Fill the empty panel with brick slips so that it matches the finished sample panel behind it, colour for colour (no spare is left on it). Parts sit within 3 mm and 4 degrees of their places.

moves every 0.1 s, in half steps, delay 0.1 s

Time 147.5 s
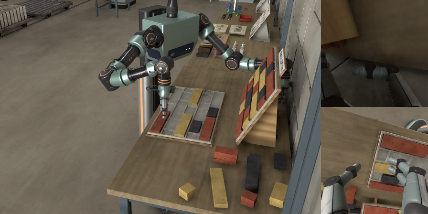C528 R509695594501600501498499600062t500460645i512539646m488539647e443667628 L687731682501590455547539579058t500472605i512396628m488397628e621690755

L498504492510506487500
L498502492509506489500
L496504491509506489500
L500502493508504491500
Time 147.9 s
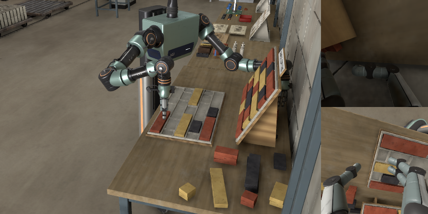C528 R509695594501600501498499600062t500460645i512539646m488539647e443667628 L686732679506592462554529579058t500472605i512396628m488397628e620690751

L499502495506502494500
L498502496502502497500
L497506501
L497508501
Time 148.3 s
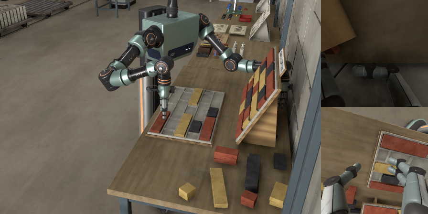C528 R509695594501600501498499600062t500460645i512539646m488539647e443667628 L686733678509593465557524579058t500472605i512396628m488397628e618690748

L499508502
L499508502
L499510502
L499510502
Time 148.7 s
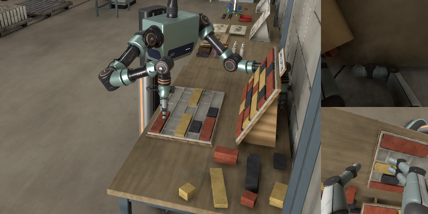C528 R509695594501600501498499600062t500460645i512539646m488539647e443667628 L686735678509593465557524579058t500472605i512396628m488397628e618691748

L499508502
L500508504i500502502
Li500504504
Li500507506
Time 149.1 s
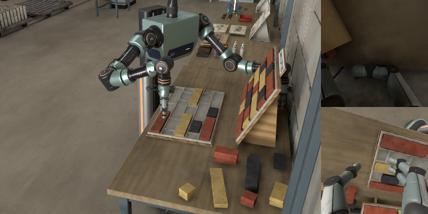C528 R509695594501600501498499600062t500460645i512539646m488539647e443667628 L686737678509593464557525579060t500472605i512394625m488397628e618691748

Li500506506
Li500505504
Li500511509
hold
L501504503504500498500
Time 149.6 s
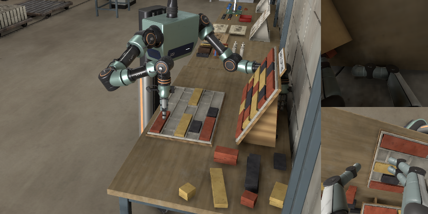C528 R509695594501600501498499600062t500460645i512539646m488539647e444667628 L686737678508593464557526578059t500472605i512396627m488397628e618691748

hold
hold
hold
hold
Lt500500501
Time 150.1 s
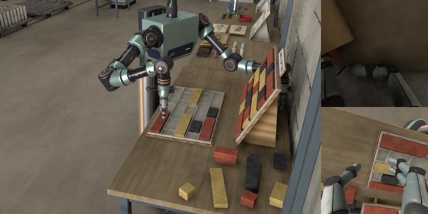C528 R508695594501600501498499600062t500460645i512539646m488539647e444667628 L686736677508593463557526578058t500472606i512398630m488397628e618690748

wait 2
L502508508507498497500
L502508508509496496500
L503510511511492497500
L503510514510490499500
L505510515511488502500
